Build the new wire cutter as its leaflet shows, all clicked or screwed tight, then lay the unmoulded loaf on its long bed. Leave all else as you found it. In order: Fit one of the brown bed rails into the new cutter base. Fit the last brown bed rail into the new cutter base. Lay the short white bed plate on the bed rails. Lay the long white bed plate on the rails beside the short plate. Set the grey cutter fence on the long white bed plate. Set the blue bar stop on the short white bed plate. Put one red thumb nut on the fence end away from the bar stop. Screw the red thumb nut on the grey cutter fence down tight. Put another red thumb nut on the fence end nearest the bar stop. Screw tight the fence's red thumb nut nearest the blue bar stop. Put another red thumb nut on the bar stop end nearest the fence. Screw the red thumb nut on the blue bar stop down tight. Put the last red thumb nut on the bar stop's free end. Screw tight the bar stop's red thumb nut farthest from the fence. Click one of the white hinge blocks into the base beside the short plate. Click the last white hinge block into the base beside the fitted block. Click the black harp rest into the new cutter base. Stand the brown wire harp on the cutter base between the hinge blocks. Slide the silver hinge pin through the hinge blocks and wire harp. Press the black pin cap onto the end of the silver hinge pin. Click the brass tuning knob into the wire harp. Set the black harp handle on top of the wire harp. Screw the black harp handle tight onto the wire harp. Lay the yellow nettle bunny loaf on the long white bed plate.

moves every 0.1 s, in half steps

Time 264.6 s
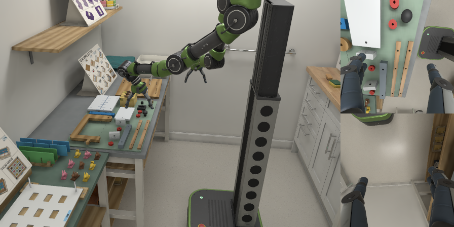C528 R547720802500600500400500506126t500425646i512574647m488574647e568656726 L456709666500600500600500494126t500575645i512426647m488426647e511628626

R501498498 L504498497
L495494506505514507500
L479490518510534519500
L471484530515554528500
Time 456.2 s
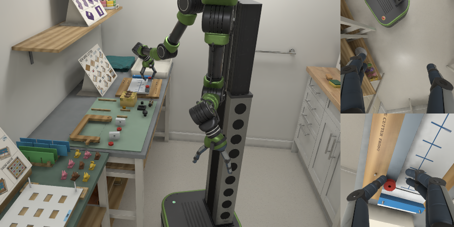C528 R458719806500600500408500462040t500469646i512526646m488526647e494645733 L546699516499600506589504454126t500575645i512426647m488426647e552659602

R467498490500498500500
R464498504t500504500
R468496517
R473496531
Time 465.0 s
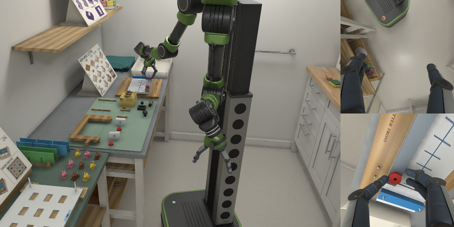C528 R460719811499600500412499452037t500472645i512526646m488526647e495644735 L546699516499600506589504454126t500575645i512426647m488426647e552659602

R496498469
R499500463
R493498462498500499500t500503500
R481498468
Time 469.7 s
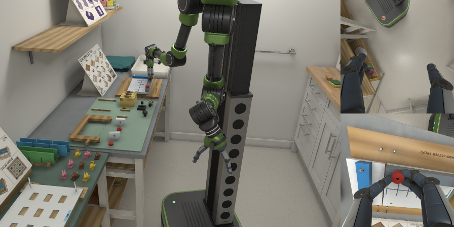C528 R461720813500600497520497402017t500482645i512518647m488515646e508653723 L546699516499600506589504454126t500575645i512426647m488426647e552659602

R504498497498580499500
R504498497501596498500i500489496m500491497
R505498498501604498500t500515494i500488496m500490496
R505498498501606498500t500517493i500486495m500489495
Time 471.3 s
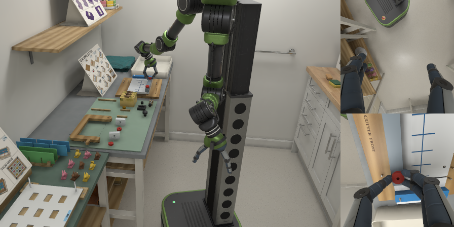C528 R462720812498600500400498504017t500483645i512517647m488515646e491637744 L546699516499600506589503454126t500575645i512426647m488426647e552659602

Rt500512495i500489496m500490496
Rt500504499i500496499m500497499
Rt500499500i500501500m500501500
Rt500498500i500502500m500502500
Rt500497500i500503500m500503500
R504498497t500496500i500503500m500504500
Rt500493500i500506499m500508499
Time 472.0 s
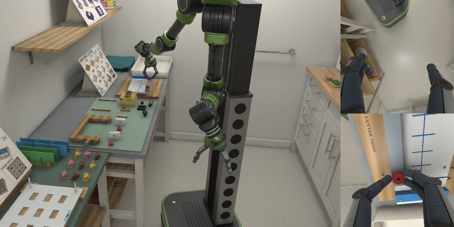C528 R462720812498600500400498504025t500479645i512521647m488520647e491637744 L546699516499600506589504454126t500575645i512426647m488426647e552659602

Rm500509499
Rm500506500
Rm500502500
R503498499500494500500
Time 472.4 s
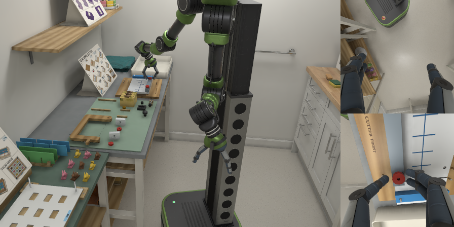C528 R462720812498600500400498503036t500473645i512526646m488527646e491637744 L546699516499600506589504454126t500575645i512426647m488426647e552659602

R500494500500460500500m500499500
R500492500502420501500
R500492500502390501500
R501494498500378500500
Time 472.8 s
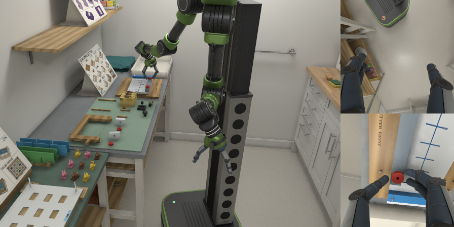C528 R462719812497600499405497468036t500473645i512526646m488527646e494642738 L546699516499600506589503454126t500575645i512426647m488426647e552659602

R501496498500376500500
R501496498500374500500
R502498501502374501500
R502498501502374501500
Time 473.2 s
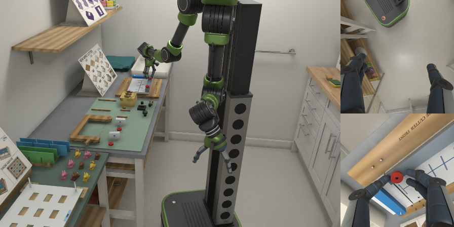C528 R461719812498600496451496413036t500473645i512526646m488526646e502650728 L546699516499600506589503454126t500575645i512426647m488426647e552659602

R503500499502374501500
R503502499504382502500t500504500i500496500m500497500
R502502501504416502500m500496500
R502500501504454502500t500504500i500496500
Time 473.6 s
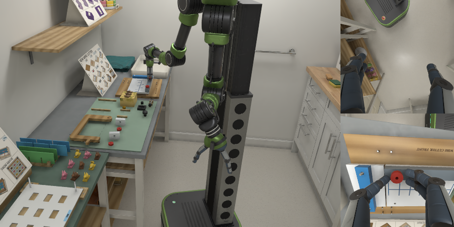C528 R461720812500600496515496401031t500476645i512524646m488524646e508653723 L546699516499600506589504454126t500575645i512426647m488426647e552659602

Rt500504500i500496500m500496500
R503500499t500504500i500496500m500496500
Rt500504500i500496500m500496500
Rt500504500i500496500m500496500
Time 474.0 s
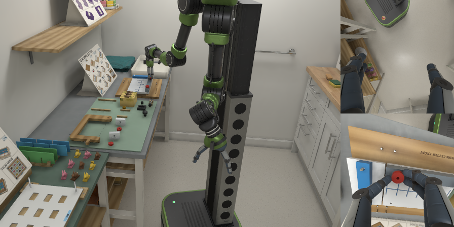C528 R461720813500600497523497403023t500480645i512520646m488520646e508653723 L546699516499600506589504454126t500575645i512426647m488426647e552659602

Rt500499500i500496500m500496500
Ri500501500m500496500
Rt500505498i500498499m500498499
Rt500512496i500493498m500495498
Rt500514495i500491497m500493497
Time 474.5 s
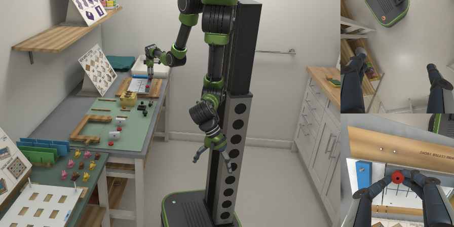C528 R461720813500600497523497403019t500481645i512517646m488517646e508653723 L546699516499600506589504454126t500575645i512426647m488426647e552659602

R501498498500506500500t500511496i500493498m500495498
R502498496500534500500t500511496i500492498m500493498
R504498497500566500500t500511496i500492497
R504498497500590500500t500513495i500491497m500492497
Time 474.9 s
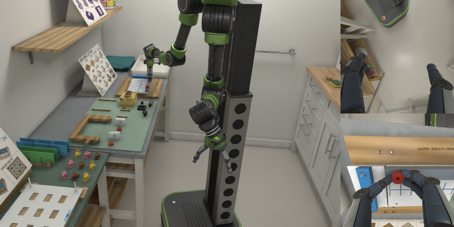C528 R461720813499600497500497400018t500482645i512517646m488517646e507653723 L546699516499600506589504454126t500575645i512426647m488426647e552659602

R504498497501602498500t500514495i500491497m500491497
R504498497501606498500t500516494i500489496m500490496
R505498496501606498500
R506498497501606498500
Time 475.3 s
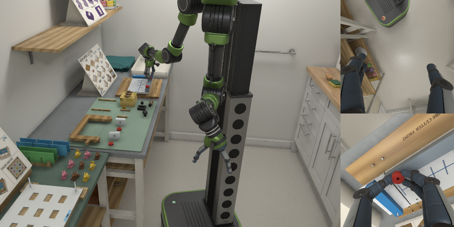C528 R462720813497600497444496417017t500482645i512516646m488516645e502650728 L546699516499600506589504454126t500575645i512426647m488426647e552659602

R506496497501600498500
R505496496501572498500
R504496497501540498500
hold
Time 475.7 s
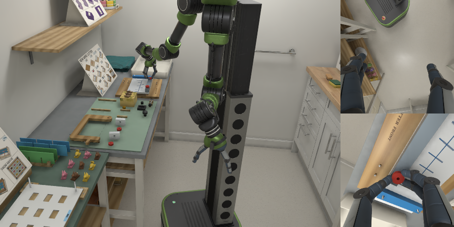C528 R462720813497600499417497445017t500483645i512517646m488517645e497646734 L546699516499600506589503454126t500575645i512426647m488426647e552659602

hold
hold
hold
R504498497500534500500
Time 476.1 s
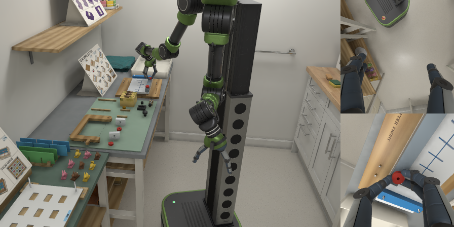C528 R462720813498600499416498447017t500483645i512517646m488517646e497645734 L546699516499600506589504454126t500575645i512426647m488426647e552659602

R505498496500568500500
R505496496500592500500
R505496496500596500500
R505496496500570500500
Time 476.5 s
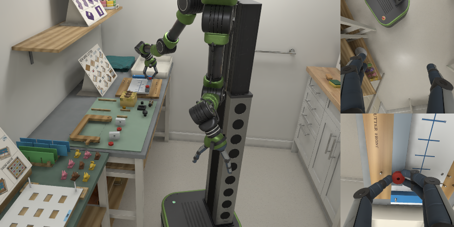C528 R462720812497600501400497493017t500483644i512517646m488517646e493639741 L546699516499600506589504454126t500575645i512426647m488426647e552659602

hold
hold
hold
hold
hold
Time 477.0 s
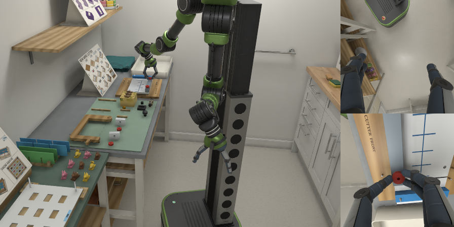C528 R462720812497600501400497504018t500482645i512518646m488518646e492637744 L546699516499600506589503454126t500575645i512426647m488426647e552659602

Rt500507497i500494498m500494498
Rt500499500i500499500m500499500
R504496497500500500500t500498500i500501500m500501500
Rt500497500i500503500m500502500
Rt500497500i500504500m500503500
Rt500494500i500507500m500506500
Rt500494501m500507500
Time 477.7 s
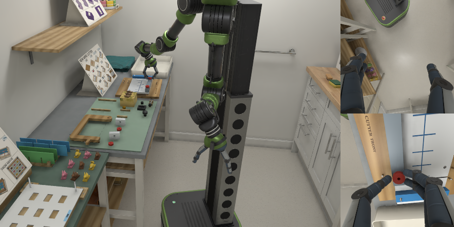C528 R462720812498600501400498504027t500478645i512522646m488522646e492637744 L546699516499600506589504454126t500575645i512426647m488426647e552659602

R501498498t500495501m500506500
Rm500502500
hold
R500496500500478500500t500499500m500499500
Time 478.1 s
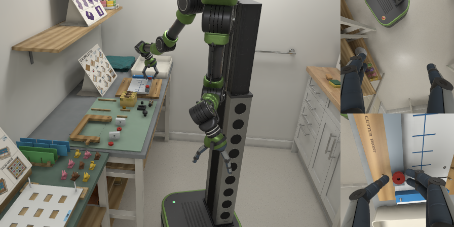C528 R462720812498600501400498504036t500474646i512526646m488527646e492637744 L546699516499600506589504454126t500575645i512426647m488426647e552659602

R502494501500438500500
R502492501500404500500
R501492498500384500500
R501494498500376500500
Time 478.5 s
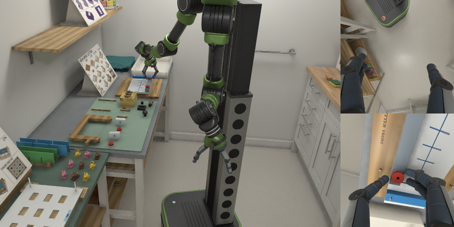C528 R462719813497600499408497460036t500473646i512526646m488526646e495643737 L546699516499600506589503454126t500575645i512426647m488426647e552659602

R501496498500374500500
R502498501502374501500
R502498501502374501500
R501500498502374501500
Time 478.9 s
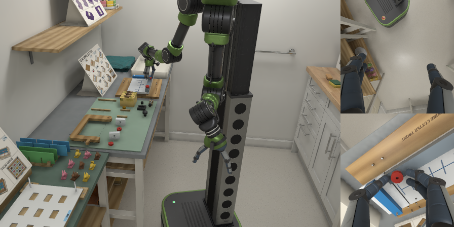C528 R461719812498600496459496409036t500473646i512526646m488526646e503650727 L546699516499600506589503454126t500575645i512426647m488426647e552659602

R501502498502374501500
R502502501504396502500t500505500i500495500m500496500
R502500501504436502500
Rt500505500m500496500
